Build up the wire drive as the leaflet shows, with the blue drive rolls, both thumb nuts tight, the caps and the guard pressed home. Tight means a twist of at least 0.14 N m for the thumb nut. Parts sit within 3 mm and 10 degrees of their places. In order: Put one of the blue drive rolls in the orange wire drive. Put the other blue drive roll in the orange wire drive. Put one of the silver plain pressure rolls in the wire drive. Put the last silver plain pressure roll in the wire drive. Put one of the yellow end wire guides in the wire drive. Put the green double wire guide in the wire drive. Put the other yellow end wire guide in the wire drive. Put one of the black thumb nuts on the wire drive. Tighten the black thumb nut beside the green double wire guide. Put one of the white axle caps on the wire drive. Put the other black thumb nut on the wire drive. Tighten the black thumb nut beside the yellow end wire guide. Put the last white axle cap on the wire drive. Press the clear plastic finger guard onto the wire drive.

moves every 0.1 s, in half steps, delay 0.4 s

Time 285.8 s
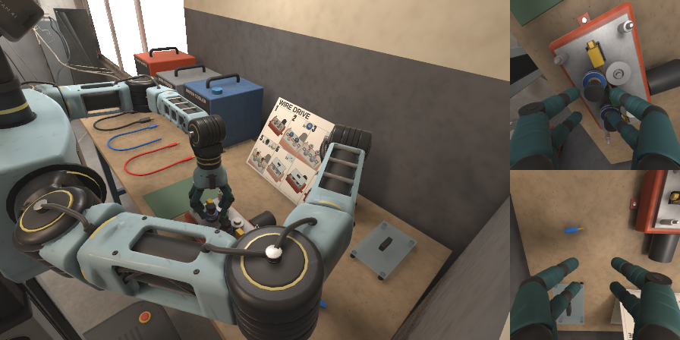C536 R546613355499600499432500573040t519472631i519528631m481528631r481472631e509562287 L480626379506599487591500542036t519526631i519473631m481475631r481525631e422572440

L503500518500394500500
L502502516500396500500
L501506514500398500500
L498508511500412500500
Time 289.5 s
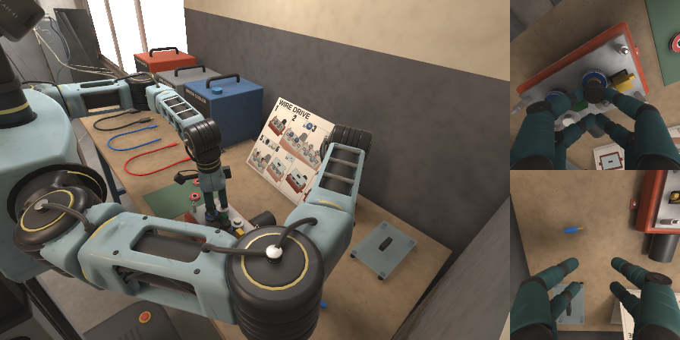C536 R546613355499600499432500573040t519472631i519528631m481528631r481472631e509562287 L483628384514599502487499599018t519516631i519482630m481496627r481506627e423570439

L493500490500558500500
L493498490500558500500
L493498490500558500500
L493498490500558500500
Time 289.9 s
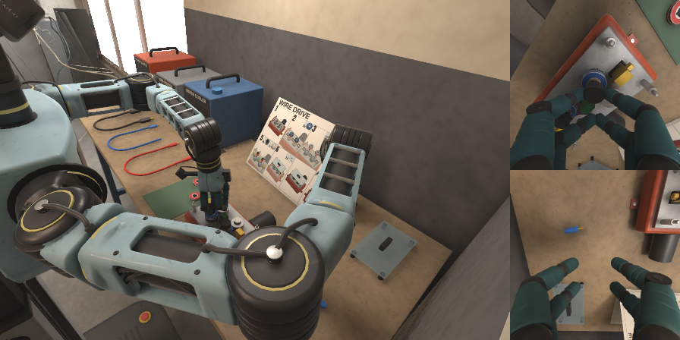C536 R546613355499600499432500573040t519472631i519528631m481528631r481472631e509562287 L483628382514599498518499598018t519516631i519482630m481496627r481506627e422571439

L493496493499556498500
L491496494499556498500
L491498494500556500500
L489498495500558500500
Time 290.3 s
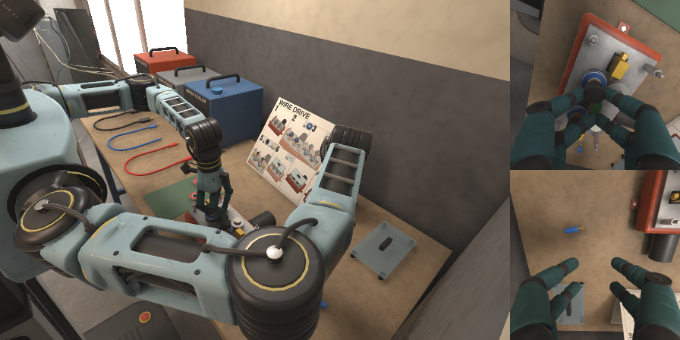C536 R546613355499600499432500573040t519472631i519528631m481528631r481472631e509562287 L482628381512599494548500588018t518516631i519482630m481496627r481506627e422571439

L489498495500558500500
L489498495500558500500
L489498495500556500500
L489498495500556500500
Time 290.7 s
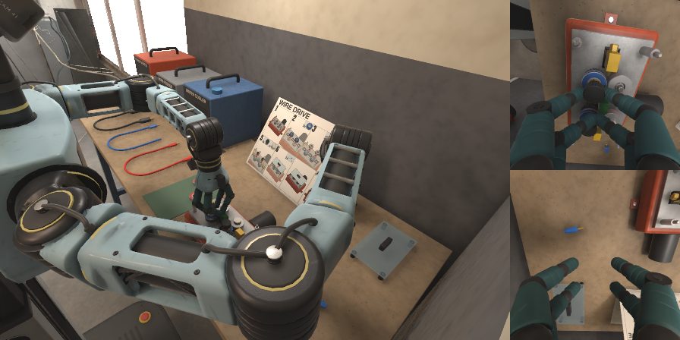C536 R546613354499600499432500573040t519472631i519528631m481528631r481472631e509562287 L481628379510599490573500568018t519516631i519482631m481496627r481506627e422572440

L488496497500556500500
L488496497500556500500
L489498498502556499500
L489498498500556497500
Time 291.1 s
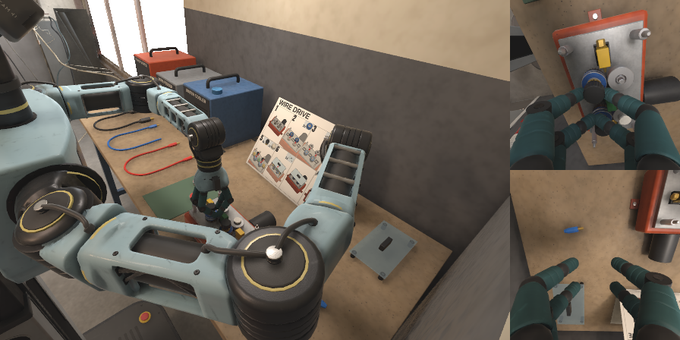C536 R546613355499600499432500573040t519472631i519528631m481528631r481472631e509562287 L480628378506599487591500542018t519516631i519482631m481496627r481506627e422573439

L489498498499558498500
L489498498500558500500
L488500501500558500500t500480492i500529486m500516491r500483491
L488500501500556500500t500487495i500520492m500508496r500492496
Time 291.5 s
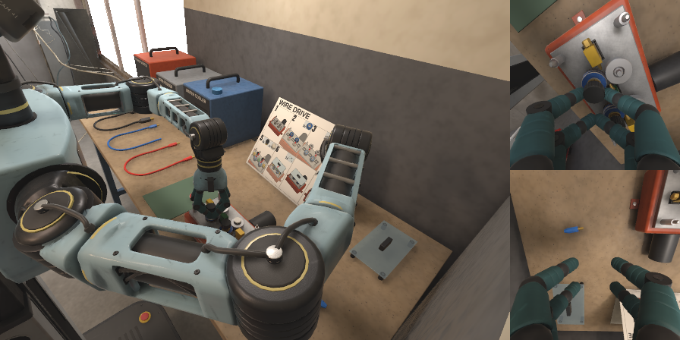C536 R546613355499600499432500573040t519472631i519528631m481528631r481472631e509562287 L478628378502599486599500511018t519516631i519482631m481496627r481506627e423573439

L488500504500556500500t500490497i500516495m500503499r500496499
L488498504500556500500i500516494
L488498504500556500500r500496498
L489500505499556498500
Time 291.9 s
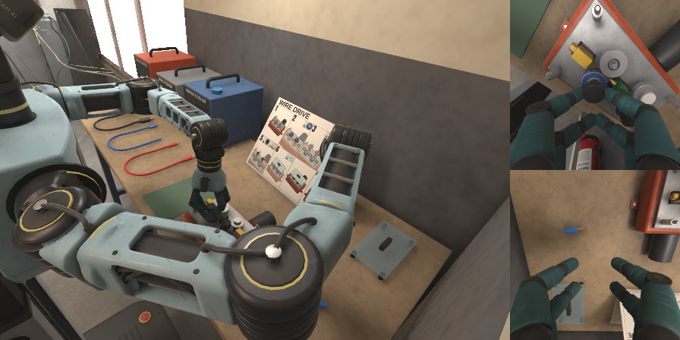C536 R546613355499600499432500573040t519472631i519528631m481528631r481472631e509562287 L477628378497599486598500479019t519516631i519481631m481495627r481506627e423573438

L489500505499556498500i500516494r500496498
L489500505500558500500i500515494m500504498
L489500505500558500500t500490497
L489500505500556500500t500489496i500516494m500505498r500495498
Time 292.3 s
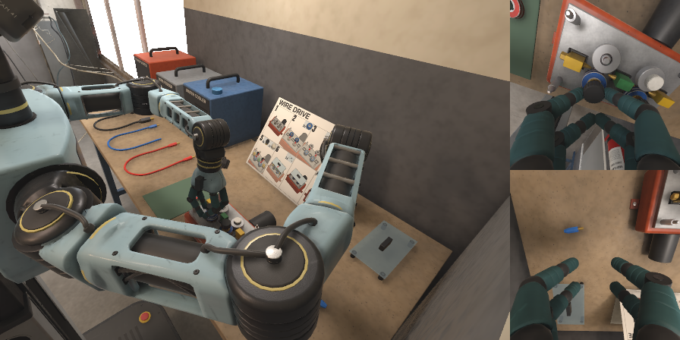C536 R546613354499600499432500573040t519472631i519528631m481528631r481472631e509562287 L475628378493599488586500450019t519517631i519481631m481494628r481507628e424573438

L489500505500556500500t500491497i500515495m500503499r500497499
L490500507500556500500
L491498509500556500500
L493498507500556500500
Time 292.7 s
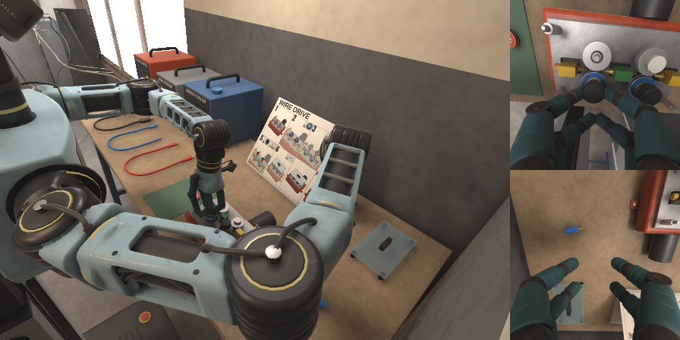C536 R546613355499600499432500573040t519472631i519528631m481528631r481472631e509562287 L474628379490599490569500428020t519517631i519481631m481494628r481507628e424573437

L494498509500556500500
L494498509500558500500
L497498510500558500500
L497498510500556500500
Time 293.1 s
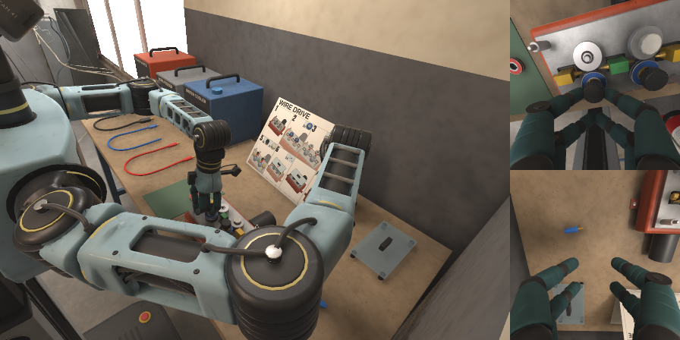C536 R546613355499600499432500573040t519472631i519528631m481528631r481472631e509562287 L473628381487599494543500410020t519517631i519481631m481494628r481507628e424573437

L497498510499556498500
L497498510499556498500t500490497m500504498r500496498
L497500510499556498500t500488496i500519493m500507497r500493497
L497500510500556500500t500490496i500516494m500504497r500495497
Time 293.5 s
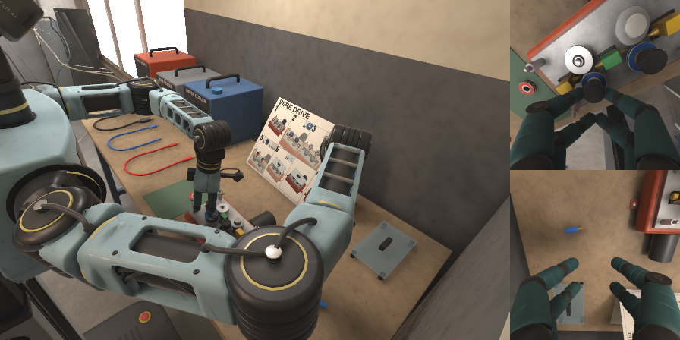C536 R546613355499600499432500573040t519472631i519528631m481528631r481472631e509562287 L473628382485599499508500400020t519517631i519481631m481494628r481507628e425572436

L498500511500558500500t500491497i500514495m500502499r500497499
L500500510500558500500r500498499
L500498510500556500500
L500498510502556499500t500489496i500517493m500506497r500494497
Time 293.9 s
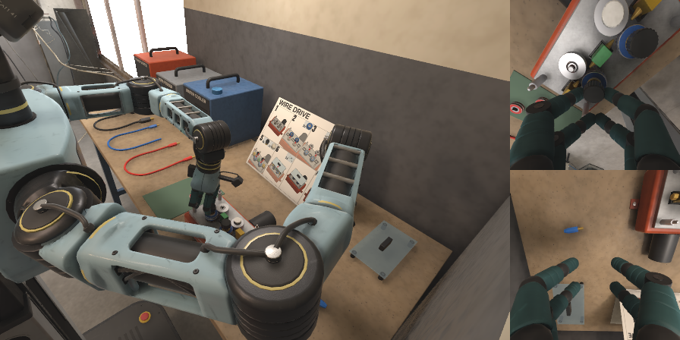C536 R546613355499600499432500573040t519472631i519528631m481528631r481472631e509562287 L473628384486599503477499403019t519517631i519481631m481495628r481507628e425572436

L501498509502556499500t500491497i500515495m500503499r500497499
L503498508500556500500t500490496i500516494m500504498r500496498
L503498508500556500500t500488496i500519493m500507497r500493497
L504498505500556500500t500491497i500514495m500503499r500497499
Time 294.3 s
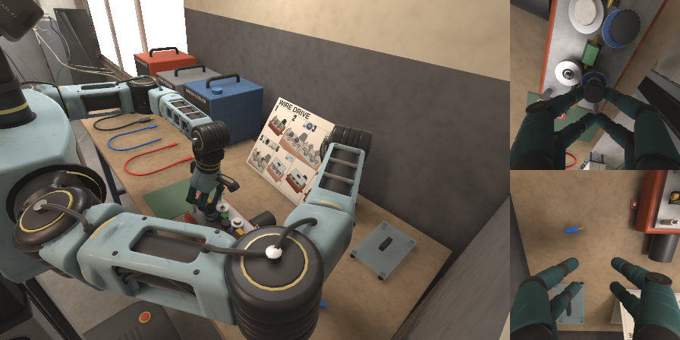C536 R546613355499600499432500573040t519472631i519528631m481528631r481472631e509562287 L473628386488599507448500415019t519517631i519481631m481494628r481507628e425571435

L504498505500558500500
L505498504500558500500
L505500504499556498500
L507500503499556498500
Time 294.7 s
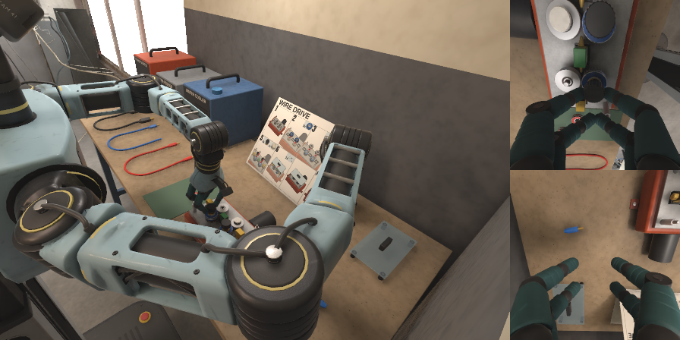C536 R546613355499600499432500573040t519472631i519528631m481528631r481472631e509562287 L474628387491599511424500436019t519517631i519481631m481494628r481507628e425570435

L507498503500556500500t500490497i500516495m500504498r500496498
L507498500500556500500
L507498500500556500500t500488496i500518493m500507497r500493497
L506498498500558500500t500487495i500521492m500509496r500491496
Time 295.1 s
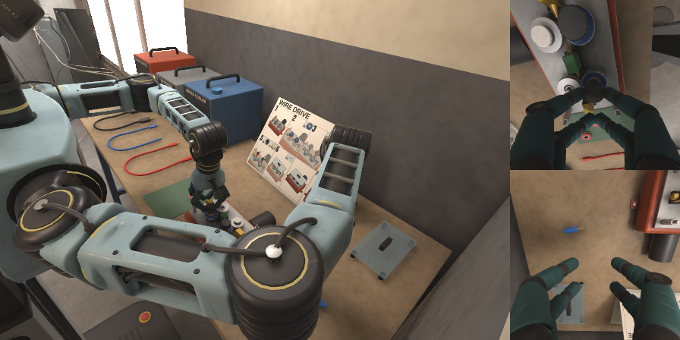C536 R546613355499600499432500573040t519472631i519528631m481528631r481472631e509562287 L475628388494599513409500459020t519517631i519481631m481494628r481507628e425570435

L506498498500558500500t500485494i500523490m500511494r500489494
L506498498500558500500t500484493i500524489m500512493r500488493
L505498496500556500500t500483492i500526488m500514492r500486492
L505498496500556500500t500483493r500487493
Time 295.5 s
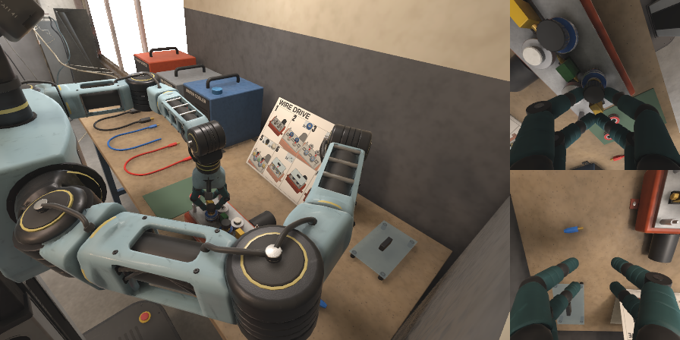C536 R546613355499600499432500573040t519472631i519528631m481528631r481472631e509562287 L477628388499599514400500494019t519517631i519481631m481495628r481507628e425569436

L505498496500556500500r500486492
L505498496500556500500t500482492i500528486m500515491r500485491
L505498496500548500500
L502498496498538501500
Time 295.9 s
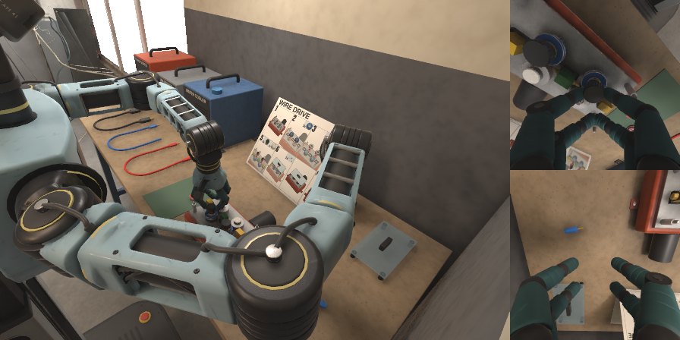C536 R546613355499600499432500573040t519472631i519528631m481528631r481472631e509562287 L479628388503599514402500522019t519516631i519481631m481495627r481506627e425568436

L500498497498524501500
hold
hold
Lt500481492
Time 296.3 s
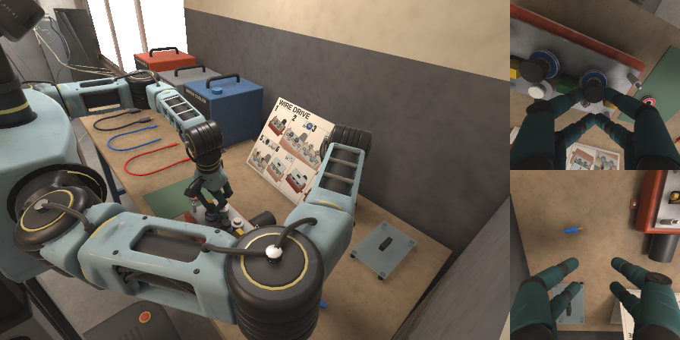C536 R546613355499600499432500573040t519472631i519528631m481528631r481472631e509562287 L480628388507599513414499551018t519516631i519481631m481495627r481506627e424568437

hold
hold
Lt500490497i500515495m500508496r500492496
Lt500501500i500501500m500499500r500499500
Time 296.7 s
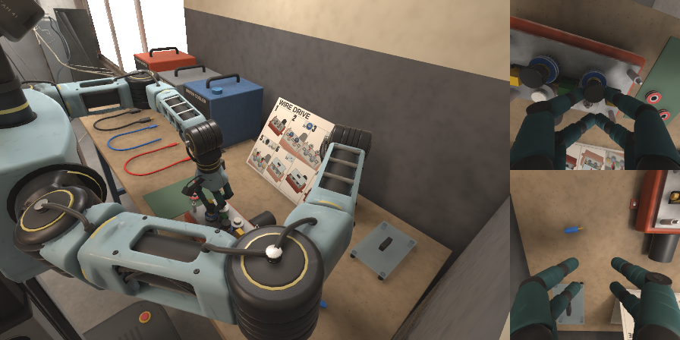C536 R546613355499600499432500573040t519472631i519528631m481528631r481472631e509562287 L481628388507599512417499556018t519516631i519481631m481495627r481506627e424568437

L497496500t500502500i500498500m500498500r500502500
L497494500500496500500t500504500i500496500m500496500r500504500
L494492502500482500500t500508499i500490499m500487501r500513501
L491492504500464500500t500509499m500485502r500514502
L486494505500440500500t500505500i500496500m500486503r500513503
L484496505500418500500i500501500m500491502r500509502
L480496502502404499500m500494501
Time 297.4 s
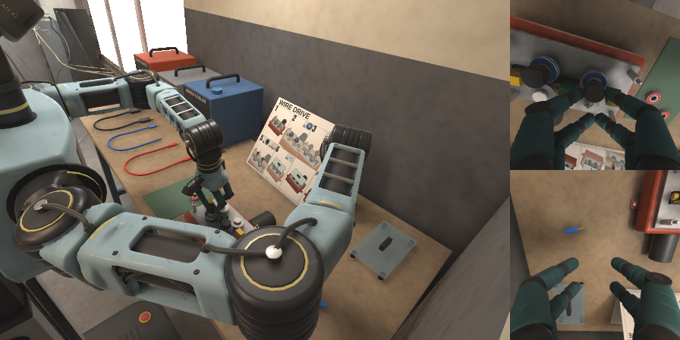C536 R546613354499600499432500573040t519472631i519528631m481528631r481472631e509562287 L481627387507599512417499555025t519520631i519478631m481492628r481509628e424568437

L477496499502398499500t500499500
L478496496500396500500r500502501
L478498494500396500500
L480500492500396500500m500499501
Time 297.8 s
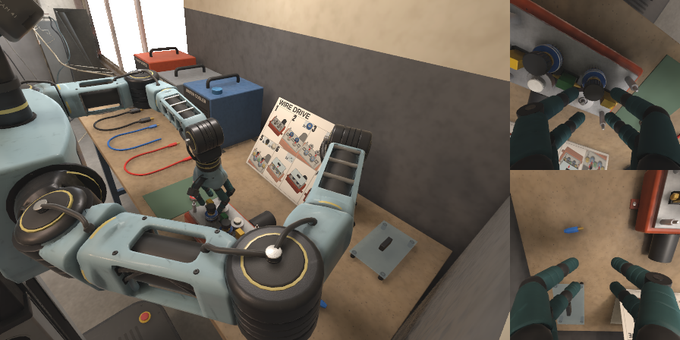C536 R546613355499600499432500573040t519472631i519528631m481528631r481472631e509562287 L479626388503599513403499524037t519527631i519473631m481477630r481523630e424568436

L481500491500396500500
L483500487500396500500
L485500486500394500500
L487500485500394500500e502516499
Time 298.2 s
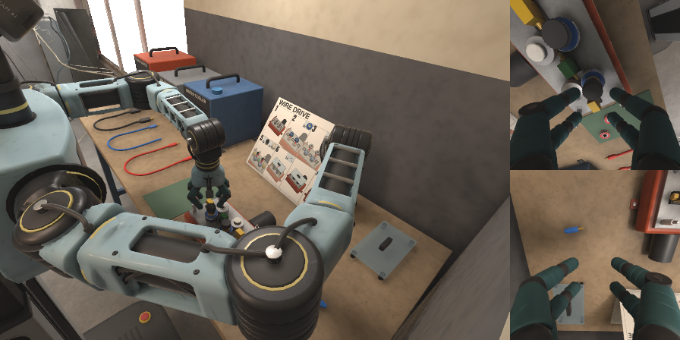C536 R546613355499600499432500573040t519472631i519528631m481528631r481472631e509562287 L476626388496599513404499474036t519526631i519474631m481474631r481526631e425568436

L489498485500394500500
L492498486500396500500
L494498485500396500500
L498500484500396500500
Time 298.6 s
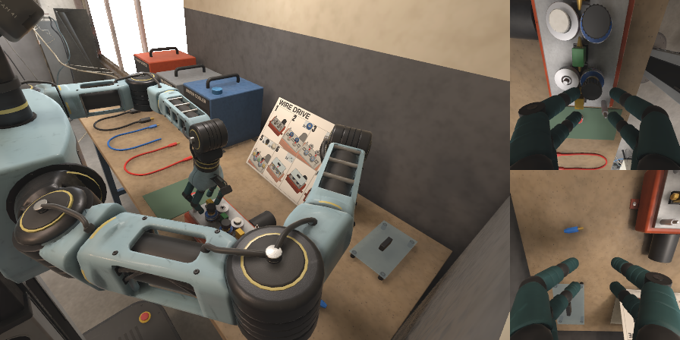C536 R546613355499600499432500573040t519472631i519528631m481528631r481472631e509562287 L473626385488599508440499420036t519526631i519474631m481474631r481526631e425570435

L500500483500396500500
L503500483500394500500
L504500485500394500500
L508500487500394500500
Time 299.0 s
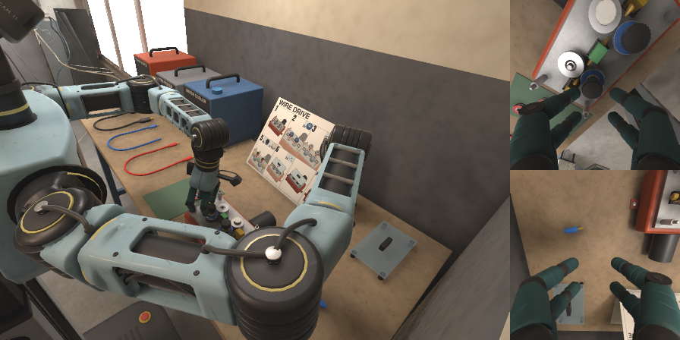C536 R546613355499600499432500573040t519472631i519528631m481528631r481472631e509562287 L472626383486599500494499400036t519526631i519474631m481474631r481526631e425571436

L511498487500396500500
L512498489500396500500
L513498491500396500500
L513498493500396500500
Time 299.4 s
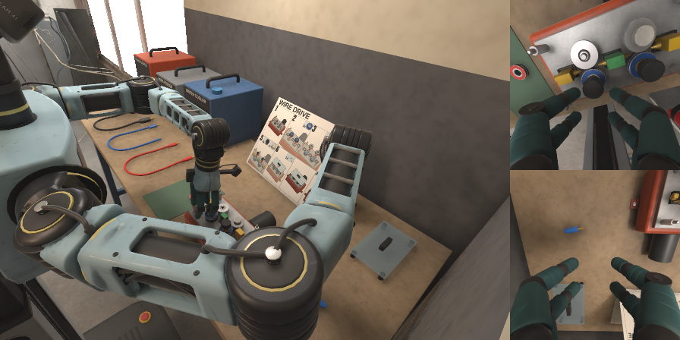C536 R546613355499600499432500573040t519472631i519528631m481528631r481472631e509562287 L473626380488599493551500414036t519526631i519474631m481474631r481526631e424572437

L512498496500396500500
L513498498500394500500
L514498499500394500500
L514500502500394500500
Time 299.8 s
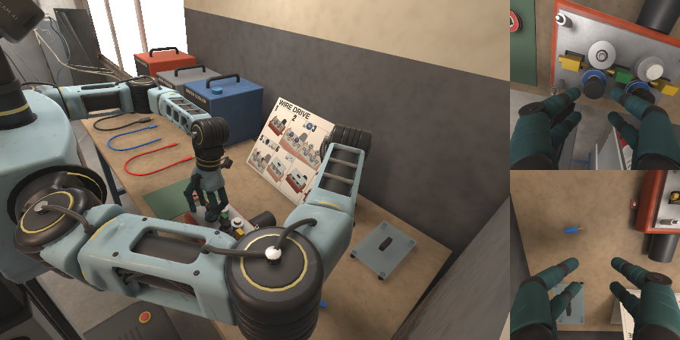C536 R546613355499600499432500573040t519472631i519528631m481528631r481472631e509562287 L475626378494599487590500456036t519526631i519474631m481474631r481526631e423572438

L514500505500396500500
L511500509500396500500
L511500512499396498500e500498503
L508498511499396498500
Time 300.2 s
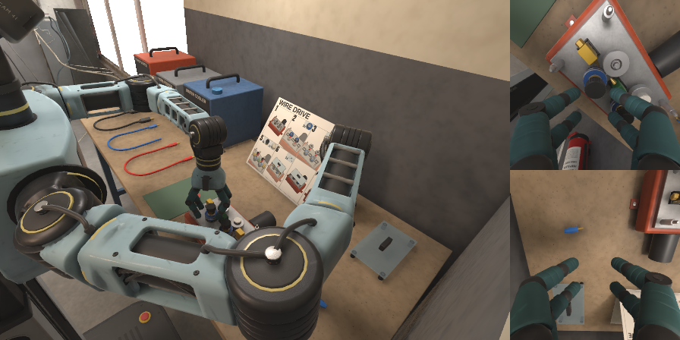C536 R546613355499600499432500573040t519472631i519528631m481528631r481472631e509562287 L478626377502599486599500514036t519526631i519474631m481474631r481526631e423571439

L507500513500394500500
L503500515500394500500
L502502516500394500500
L500504517500396500500
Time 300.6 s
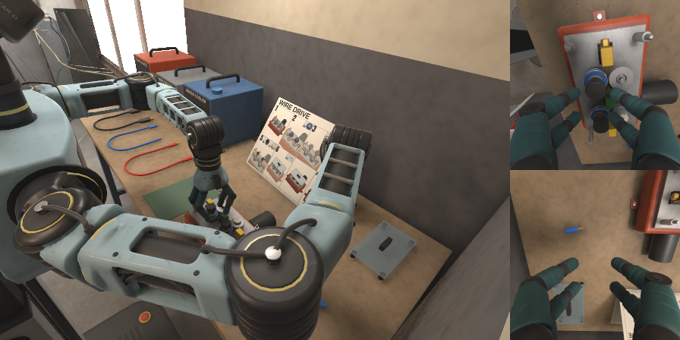C536 R546613355499600499432500573040t519472631i519528631m481528631r481472631e509562287 L481626379509599490575500566036t519526631i519474631m481474631r481526631e422570440

L499506516500398500500
L498504514500412500500
L498502511502430499500
L496500508502456499500
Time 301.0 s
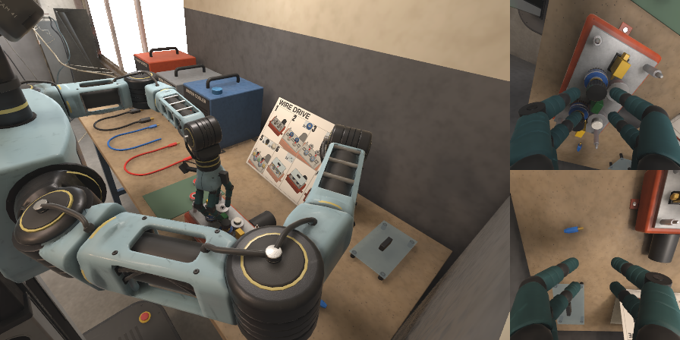C536 R546613355499600499432500573040t519472631i519528631m481528631r481472631e509562287 L482627381513599497525500597036t519526631i519474631m481474631r481526631e422569439

hold
L497500502
hold
hold
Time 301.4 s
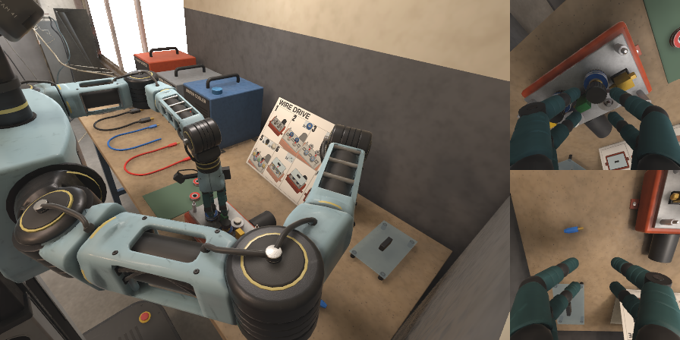C536 R546613355499600499432500573040t519472631i519528631m481528631r481472631e509562287 L482627384513599503479500598036t519526631i519474631m481474631r481526631e423568438

hold
Lt500488500i500511501m500513500r500487500
hold
Lt500489500i500511501r500492500
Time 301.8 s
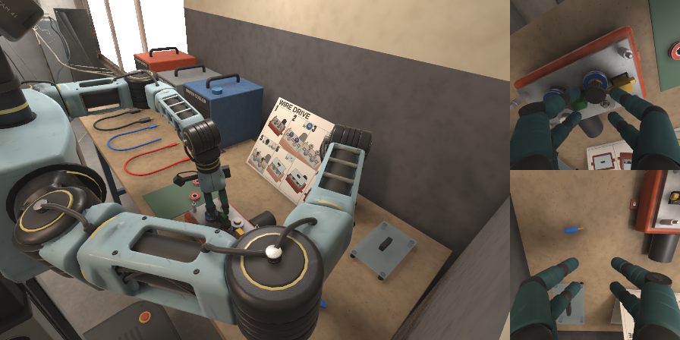C536 R546613355499600499432500573040t519472631i519528631m481528631r481472631e509562287 L482628384513599505473499596036t519526631i519474631m481474631r481526631e423568438

Lt500498499i500501499m500503499r500497499
Lt500490496i500514494m500512495r500488495
Lt500482492i500526487m500522488r500477488
Lt500478490i500531484m500526485r500474485
Lt500478490m500519488
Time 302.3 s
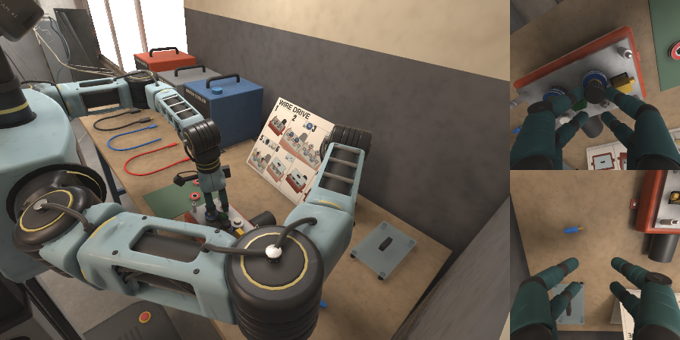C536 R546613355499600499432500573040t519472631i519528631m481528631r481472631e509562287 L482627384513599504473499596022t519518632i519481633m481485632r481515632e423568438

Li500530484
Lt500478489i500532483m500519488r500481488
Lr500480488
Li500532482
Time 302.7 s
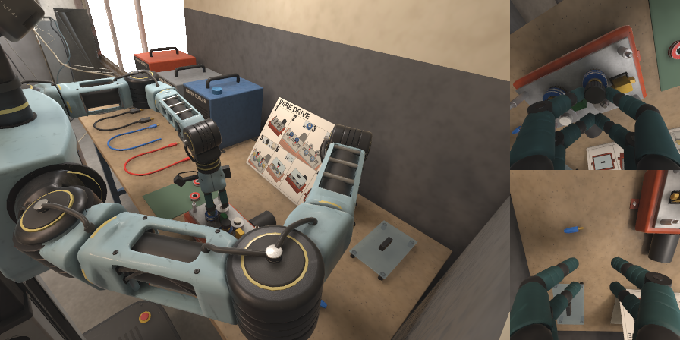C536 R546613355499600499432500573040t519472631i519528631m481528631r481472631e509562287 L483628384513599504473499596019t519517631i519482631m481495627r481505627e423568438

Lt500477489i500533481m500521487r500479487
L496498498500508500500i500534481m500521486r500479486
L495498496500518500500m500522486r500478486
L495498494500532500500
L496498491500544500500
L496498491498552501500
L496498491500556500500
L495498489500558500500
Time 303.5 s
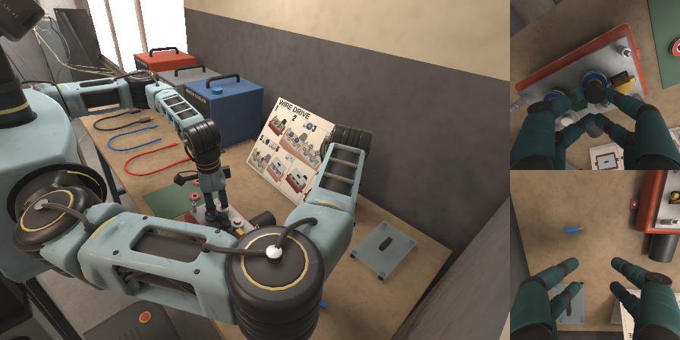C536 R546613355499600499432500573040t519472631i519528631m481528631r481472631e509562287 L483628384514599503481499598018t519517631i519482631m481495627r481505627e423569439

L495496489500558500500
L495496489500558500500
L493496490500558500500
L492498489500558500500
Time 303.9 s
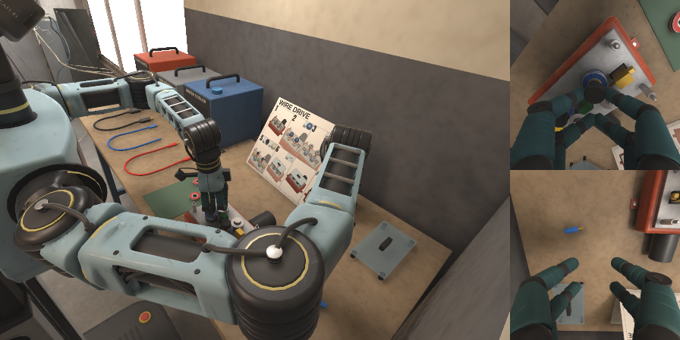C536 R546613355499600499432500573040t519472631i519528631m481528631r481472631e509562287 L483628383514599500506499600018t519517631i519482631m481495627r481505627e423569439

L493498490500556500500
L491498491500556500500
L491498491500556500500
L490498490500558500500
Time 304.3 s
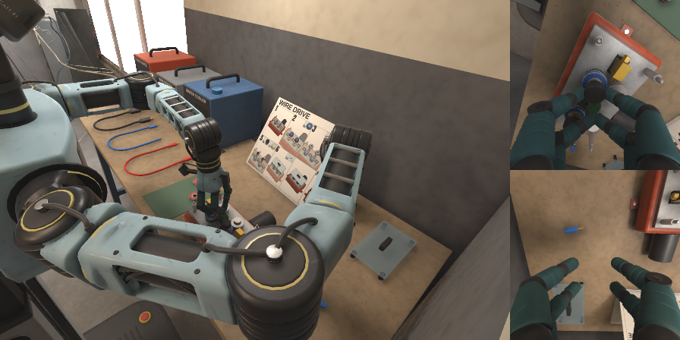C536 R546613355499600499432500573040t519472631i519528631m481528631r481472631e509562287 L482628381513599495541499591018t519517631i519482631m481495627r481505627e422570439

L489498491500558500500
L489498491498556501500
L488498494498556501500
L488498494500556500500
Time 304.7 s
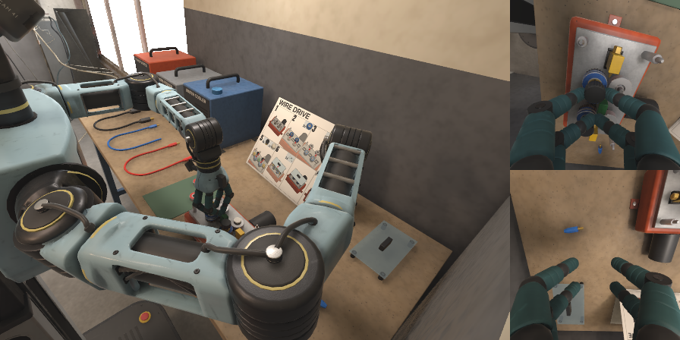C536 R546613355499600499432500573040t519472631i519528631m481528631r481472631e509562287 L481628380511599491567499574018t519517631i519482631m481495627r481505627e422571440

L488496497500558500500
L488496497500558500500
L488496497500556500500
L488496497500556500500
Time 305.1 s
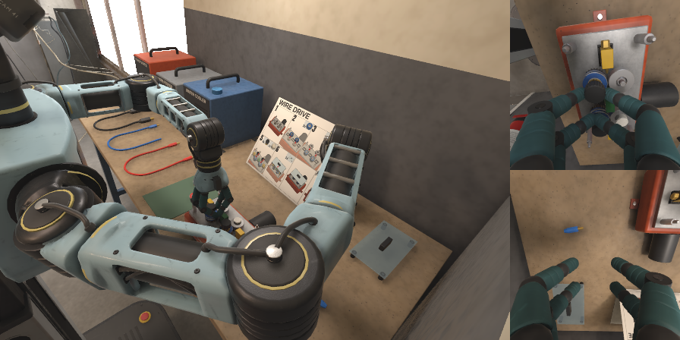C536 R546613355499600499432500573040t519472631i519528631m481528631r481472631e509562287 L480628379507599488587500549018t519517631i519482631m481495627r481505627e422571440

L489496498500556500500
L489496498500556500500
L489496498500556500500
L490496500500556500500
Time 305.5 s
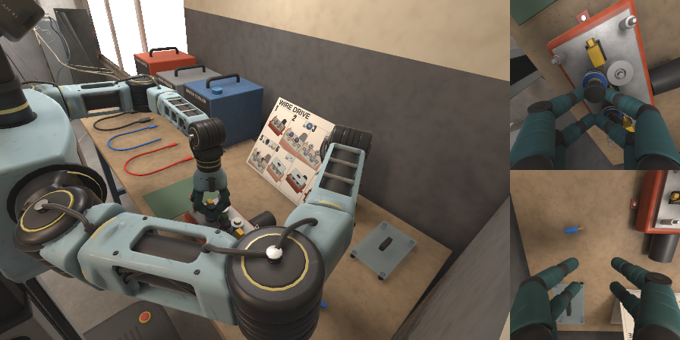C536 R546613355499600499432500573040t519472631i519528631m481528631r481472631e509562287 L479628378503599486598500519018t519517631i519482631m481495627r481505627e423572439

L488498501500558500500
L490498503499558498500
L490498503500556497500
L488498504502556499500
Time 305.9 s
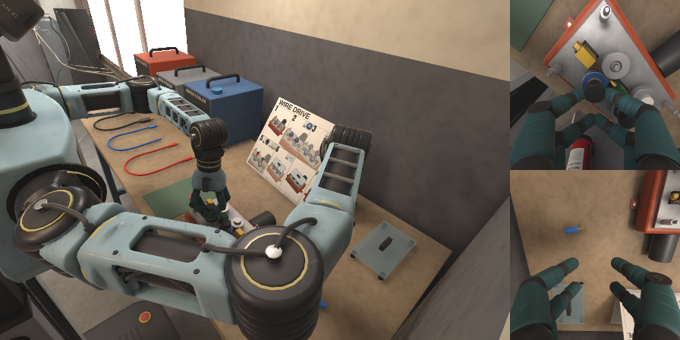C536 R546613355499600499432500573040t519472631i519528631m481528631r481472631e509562287 L477628378498599486599500487018t519517630i519482631m481495627r481505627e423573438

L489498505502556499500
L489498505500558500500
L489498505500558500500
L490498507500556500500
